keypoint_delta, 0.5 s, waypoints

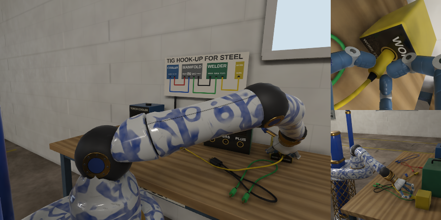R 545 285 728, 41 56 72, 89 -41 -19, 21, tips 0 -23 132, 9 5 122, -19 11 133. Base. Camera 1216, 0 15 99, 100 -2 0

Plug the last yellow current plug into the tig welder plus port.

R336437581443561446470589421t500497500i513507511m497502500 B500500500
